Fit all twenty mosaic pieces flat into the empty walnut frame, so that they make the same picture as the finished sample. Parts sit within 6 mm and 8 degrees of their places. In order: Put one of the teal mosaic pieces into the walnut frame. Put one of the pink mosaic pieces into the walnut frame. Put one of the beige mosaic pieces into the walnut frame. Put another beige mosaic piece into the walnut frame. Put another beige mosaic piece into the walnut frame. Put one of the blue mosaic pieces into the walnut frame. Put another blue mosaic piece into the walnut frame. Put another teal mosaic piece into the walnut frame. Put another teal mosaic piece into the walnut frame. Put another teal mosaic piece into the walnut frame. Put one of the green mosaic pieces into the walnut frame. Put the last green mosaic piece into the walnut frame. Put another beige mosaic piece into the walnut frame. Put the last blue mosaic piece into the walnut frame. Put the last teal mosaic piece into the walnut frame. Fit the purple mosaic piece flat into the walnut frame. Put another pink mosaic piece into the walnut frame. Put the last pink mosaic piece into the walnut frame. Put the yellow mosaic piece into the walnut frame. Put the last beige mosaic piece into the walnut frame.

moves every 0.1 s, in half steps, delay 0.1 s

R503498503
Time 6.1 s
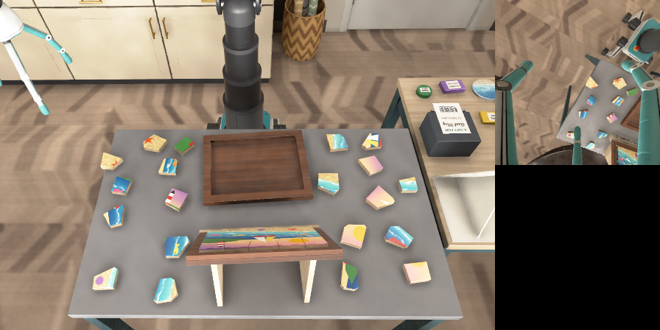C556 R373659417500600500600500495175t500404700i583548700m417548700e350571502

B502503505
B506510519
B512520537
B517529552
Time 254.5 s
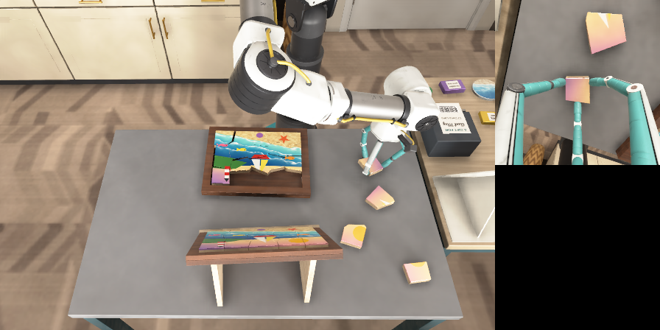C556 R584723402500600501400500509049t500469699i527516699m474515700e505619378

Rm506496498
Rt500506499i492495498m507496498
hold
Rm505498499
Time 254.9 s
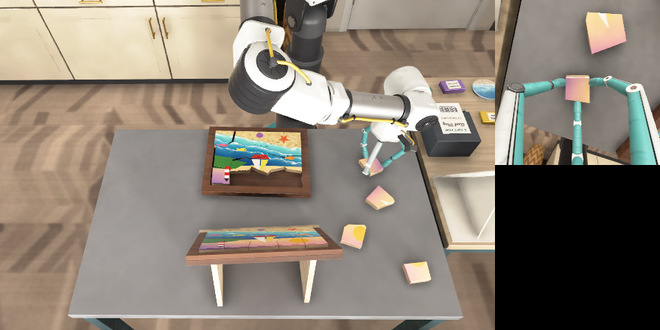C556 R584723402500600501400500509047t500470699i526516699m475514699e505619378

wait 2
R500488503
R499478504
R496462502499504499500
R486454500500508500500
R467450497500520500500
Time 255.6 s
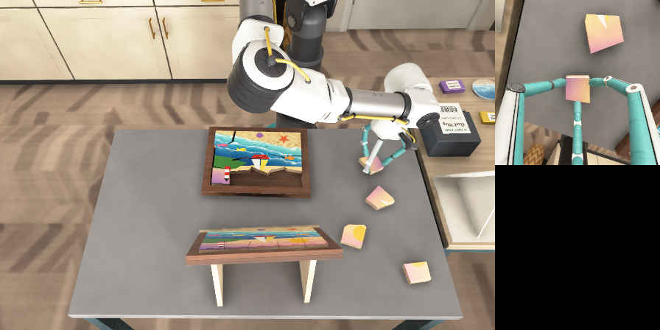C556 R583719402500600501401500511047t500470699i526516699m475514699e503616378

R449452496500532500500
R435464496500540500500
R429474496500544500500
R428484495500546503500e421484511
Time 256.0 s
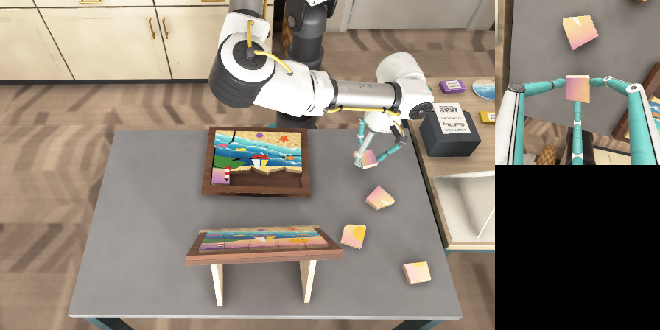C556 R575712401501600501404501529047t500470699i526516699m475514699e491613378

R429488493500546503500i493494498e424486513
R428492492500546503500e418488516
R426494494500544500500e416492522
R426494494500544500500e414492526
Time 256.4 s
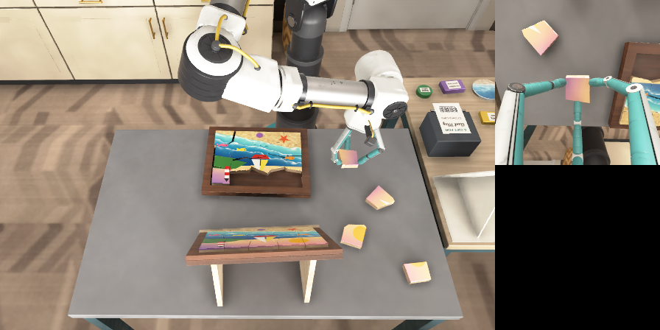C556 R562711399500600500416500554047t500470699i526515699m476514699e478611380

R428492495500544500500e417490529
R429494496500546503500
R428494495500546503500
R429494493500544503500
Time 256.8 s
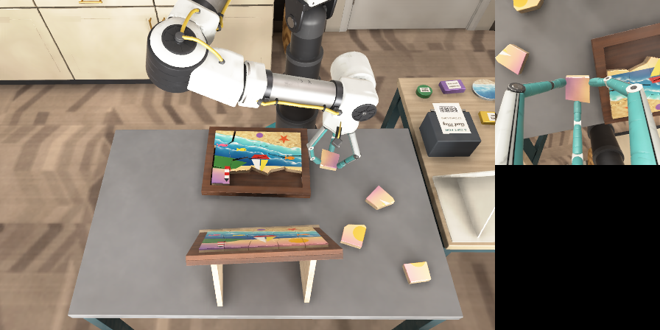C556 R549710397501600500434500575047t500470699i526515699m476514699e464609385

R429494493500544500500
R429494493500544500500i493494498m505499499
R428494492500546500500
R428496492499546501500
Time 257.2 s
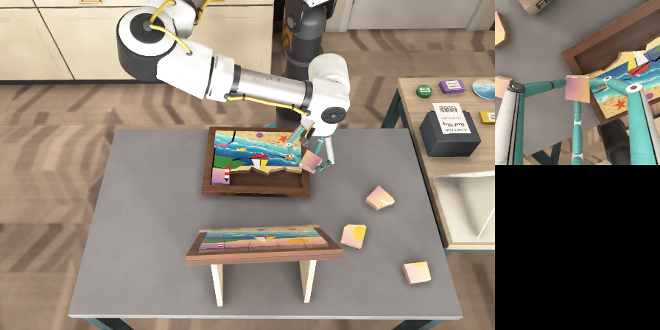C556 R536709395501600500457500590047t500470699i527515699m476515699e451608393

R428496495499546501500
R428498495500544500500
R428496495500544500500m504498500
R426496494500544500500
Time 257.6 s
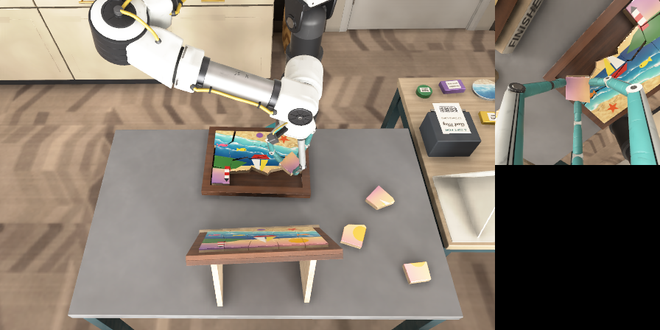C556 R523709394501600500483500599047t500470699i527515699m476515699e439606402

R426496494500544500500
R426496494500546500500
R426498494500546500500
R428500492500546503500
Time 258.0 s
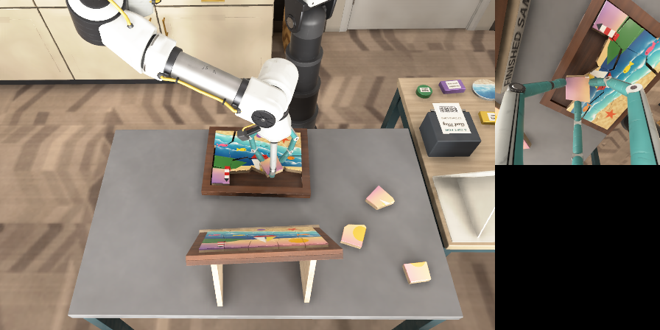C556 R510709392501600500511500599047t500470699i527515699m476515700e429603413

R428502492500544503500
R435504493500542500500
R440506496500538500500
R452506498500530500500
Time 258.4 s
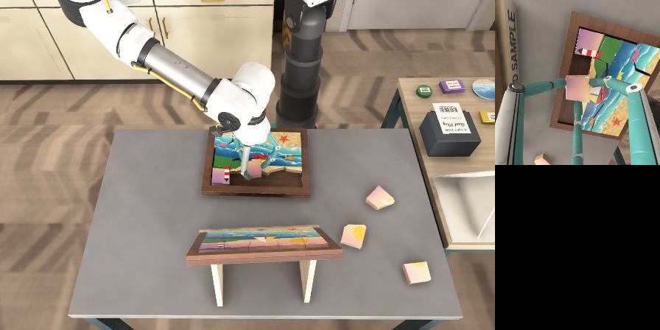C556 R498710390501600500537500593047t500470699i527515699m476515700e422600422

R466506498499522501500
R482502499
hold
hold
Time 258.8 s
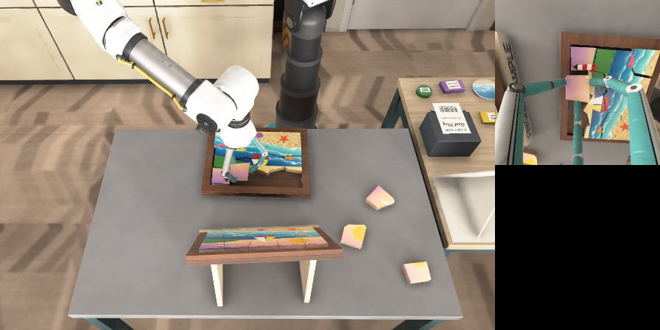C556 R492711389500600500548500588047t500470699i527515699m476515700e420599425

R502498504500500500500
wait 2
R501502501
R501508501500502500500
R501514501
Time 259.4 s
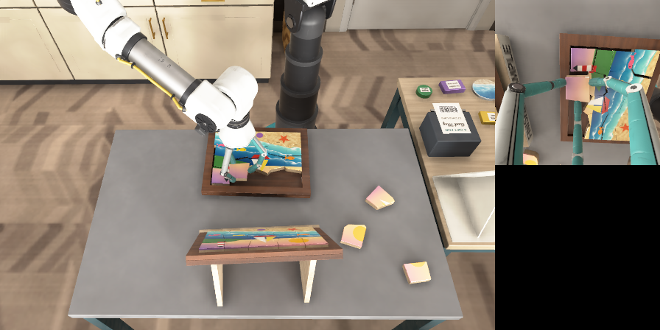C556 R492712389500600500549500587047t500470699i527515699m476515700e421599425

R503514503
R501514501500502500500
R500512503
R500512503
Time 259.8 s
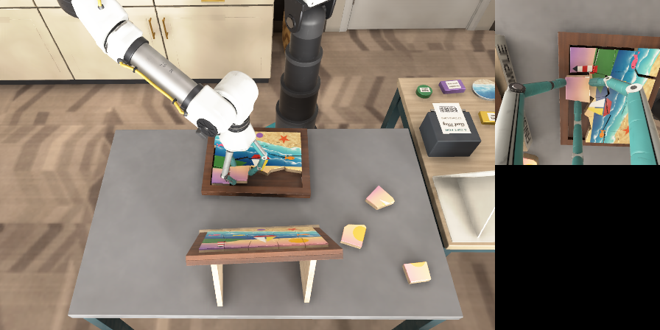C556 R492715389500600500550500587047t500470699i527515699m476515700e421600423

R502510504
R502510504
R500512503
R500510503
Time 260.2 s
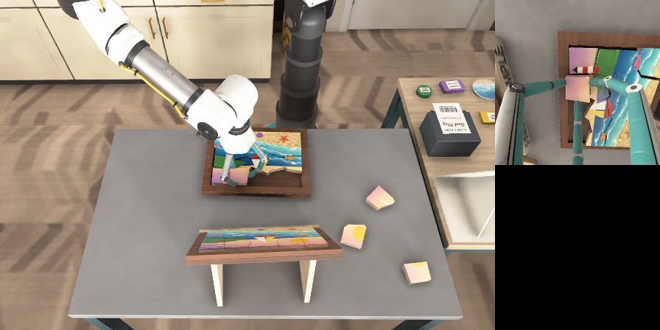C556 R492717389500600500550500587047t500470699i527515699m476515700e422600422

R501508501
R502504504
R500500506
R496498507
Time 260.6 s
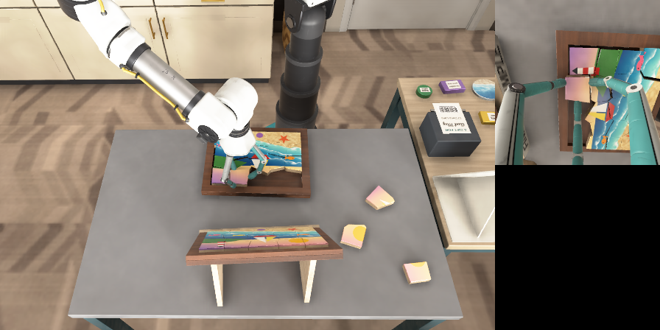C556 R492718389500600500550500587047t500470699i526515699m476515700e422601422

R496498507
R495498509
R496498507
R496498507
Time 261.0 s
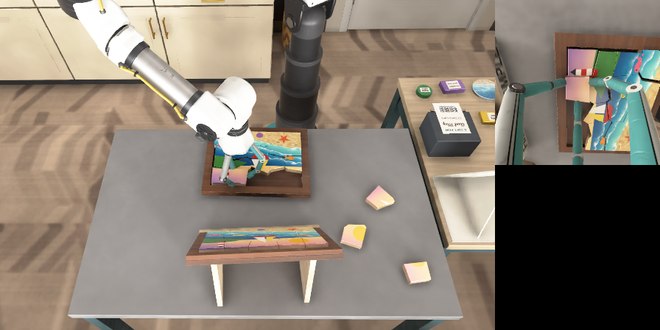C556 R491718390500600500550500587047t500470699i527515699m476515700e422600423

R496498507
hold
hold
hold
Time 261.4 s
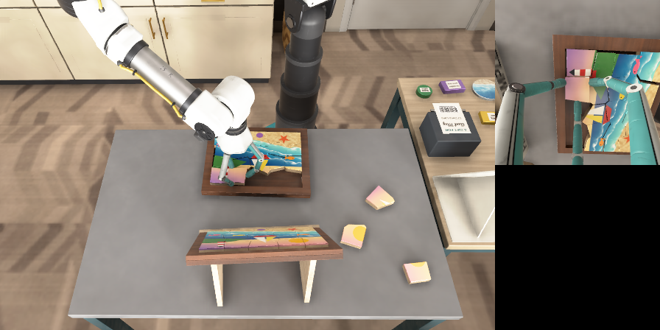C556 R490718391500600500550500587048t500469699i527515699m475514700e421600423

Rm503497499
Rt500504499i495495499m503498499
Rt500501500i498498500m501500500
Rt500499500i501500500m500501500
Rt500499500i501501500m499501500
Rt500498500i502501500m498501500
Rt500498500i502501500m498502500
Rt500498500i503502500m498502500
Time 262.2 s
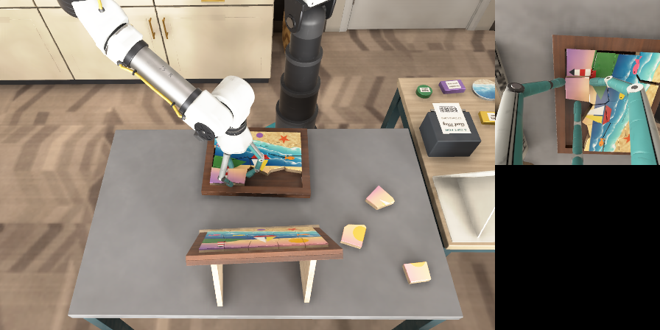C556 R490718391500600500550500587051t500467699i528516699m473516700e421600423

Rt500499500
Ri503501500
Ri502501500
hold
Ri500501500
Ri499500500
hold
R502496504i499499500
R502486504
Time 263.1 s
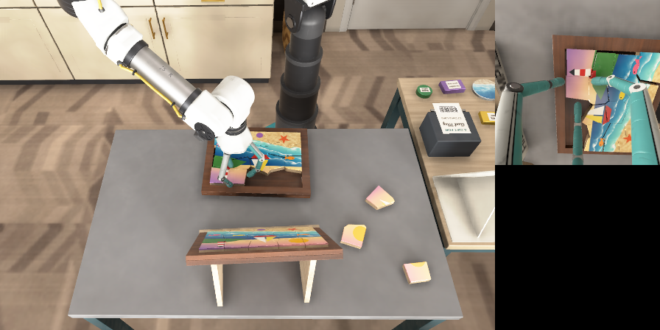C556 R490718391500600500550500587055t500466699i531518699m472517700e421600423

R504476501m498501500
R524468498500496500500t500499500m497501500
R549470494500492500500t500498500i501500500m497501500
R582476489500486500500
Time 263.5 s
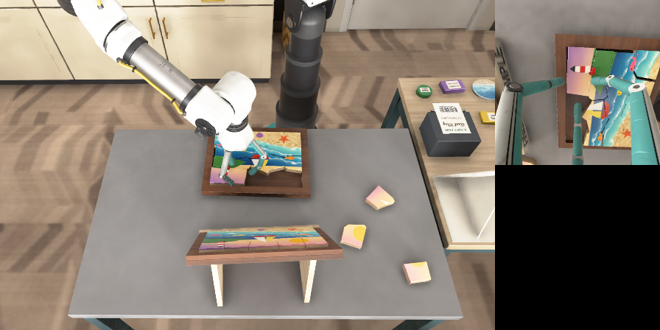C556 R495714390501600500547500588058t500465699i531518699m470518700e422600422

R603486484500482500500i501501500
R616494483500480500500t500499500m499500500e568524408
R621498483500480500500i501501500m499501500e579520404
R621496483500480500500t500499500
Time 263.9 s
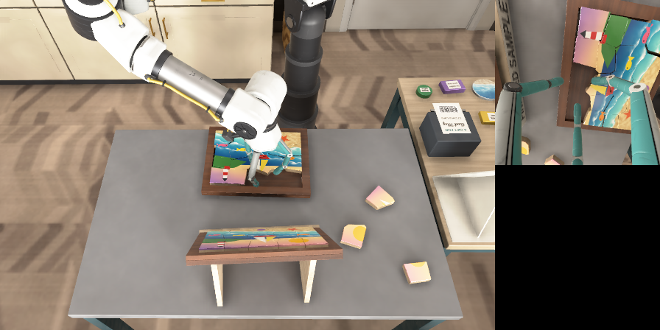C556 R515713387500600500536499593060t500464699i532518699m469518700e434604407

R620496484500480500500t500499500m499501500
R618496483499480499500i501500500m499500500
R617496484499480499500t500499500i501501500m498500500e593516431
R618496483499480499500
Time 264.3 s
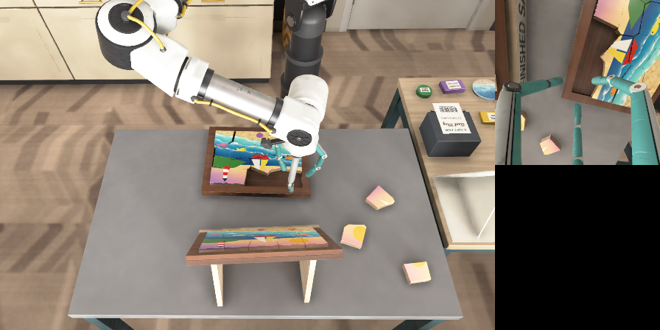C556 R533713384501600500526499596062t500463699i532519699m468519700e451608393

R618498483500480500500
R618498483500480500500
R618498483499480499500t500499500i501500500m499501500
R617498481499480499500
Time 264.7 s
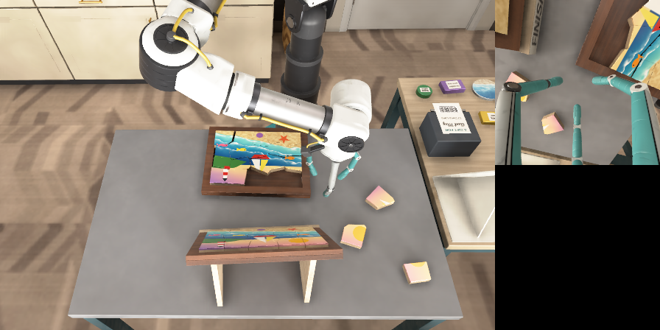C556 R554713381500600501514499599063t500462699i533519699m467519700e471611383

R617498481499480499500
R614502481499480499500e607510474
R609508484499480499500
R590518486499484499500
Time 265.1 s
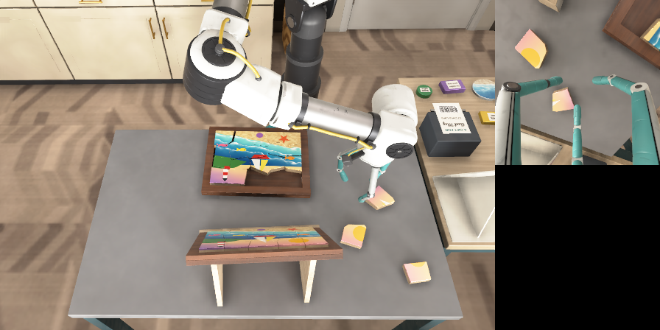C556 R574713377500600501502499600064t500462699i533519699m466519700e490613378

R570526490499488499500
R548526493499492499500
R531522496499494499500
R517512500
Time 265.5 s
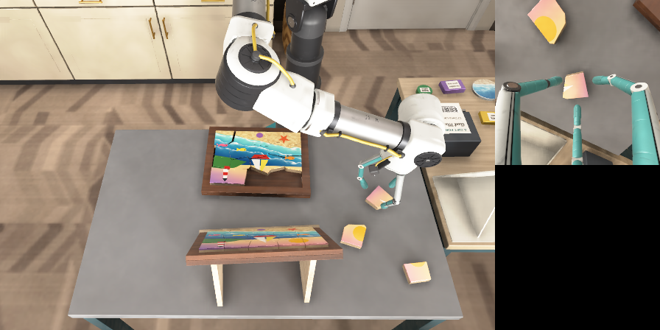C556 R584718376500600501496499600064t500462699i533519699m466519700e501616378

hold
hold
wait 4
R497498503
hold
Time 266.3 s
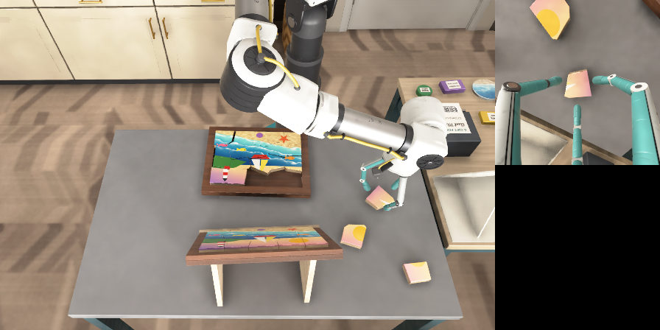C556 R585719375501600500495500600064t500462699i533519699m466519700e501617378

hold
hold
hold
R503500503
R503504503
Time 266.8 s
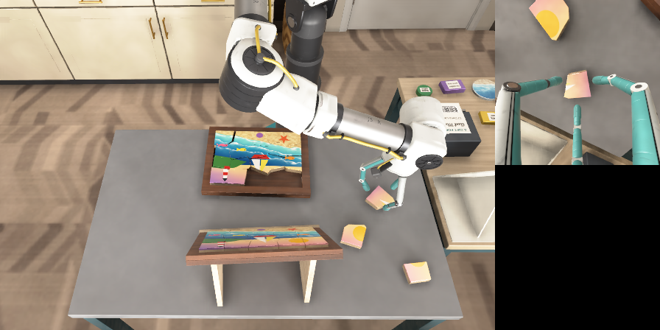C556 R585719375501600500495500600064t500462699i533519699m466519700e501617378

R503510506
R502514504
R502516504
R500516503
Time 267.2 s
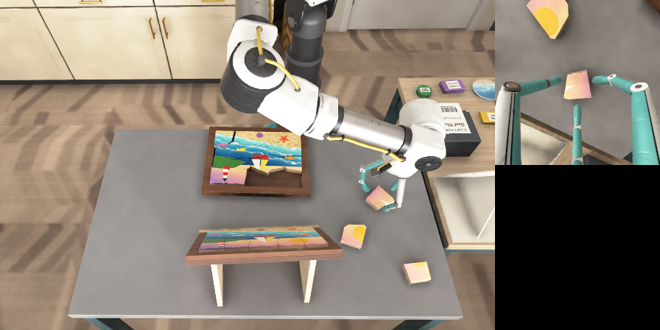C556 R585722376501600500495500600064t500462699i533519699m466519700e502618378

R500512503
R500508503
hold
hold
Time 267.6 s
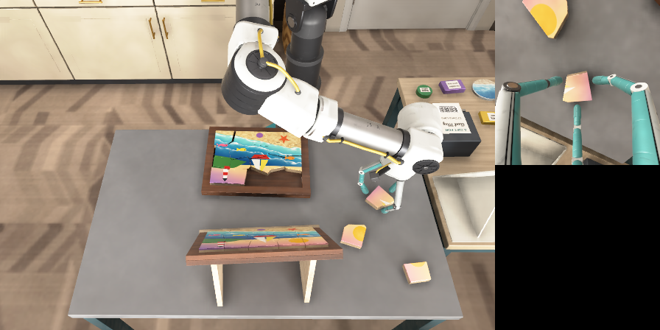C556 R585724376501600500495500600064t500462699i533519699m466519700e502619378

hold
Rt500505500i496497500m505497500
Rt500510500i491495500m510495500
Rt500504499i495497499m506497499
Rt500501500i499500500m501500500
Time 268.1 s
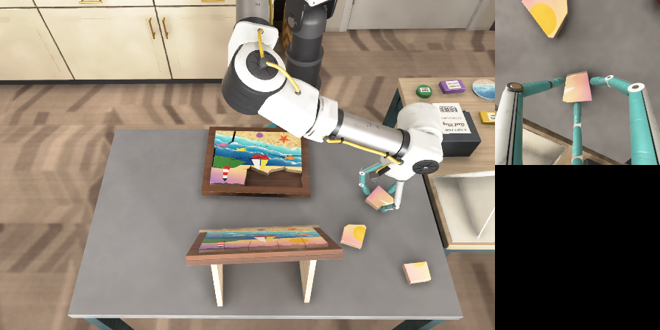C556 R585724376501600500495500600050t500468699i527516699m473516699e502619378

Rm500499500
Rt500505500i494497499m506496499
Rt500506499i492495499m508495498
Rt500499500i500500501m501500500
Rt500503499i496497499m505497499
Rt500505499i494496498m506497499
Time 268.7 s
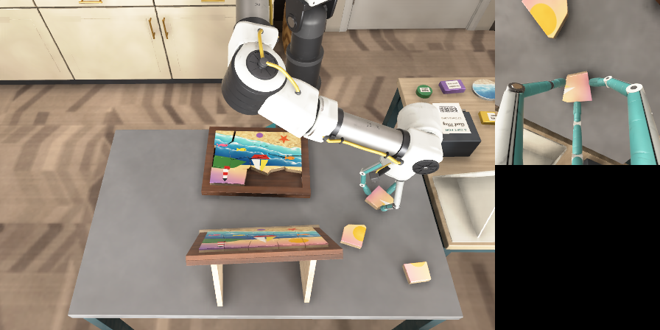C556 R585724376501600500495500600048t500469699i526515699m475514699e502619378

Rt500506499
Rm506497499
Ri494496499
Rm506496499
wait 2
R501488501
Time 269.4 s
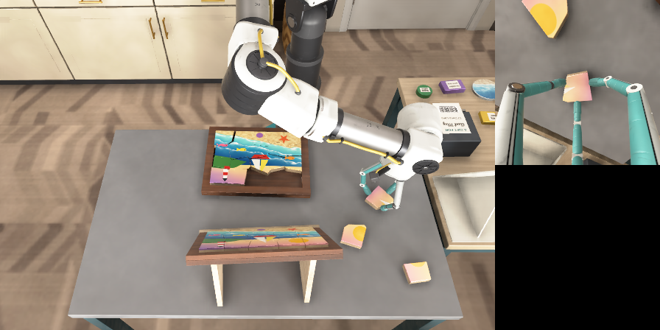C556 R585724376501600500495500600047t500470699i526515699m476514699e502619378

R500478503
R497464503500498500500
R489454506500492500500
R476452508500478500500
